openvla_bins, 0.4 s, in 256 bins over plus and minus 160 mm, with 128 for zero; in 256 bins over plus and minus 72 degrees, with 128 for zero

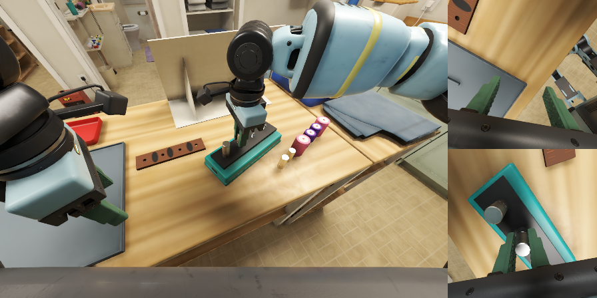R 44 -28 404, 0 63 77, -32 -73 60, 19. L -184 80 240, 0 63 77, 66 58 -48, 66. Base. Head 0 51. Camera 382, 0 -63 -77

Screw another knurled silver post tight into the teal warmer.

128 128 128 128 128 128 78 128 128 128 128 128 128 154 128 128 128 128 128
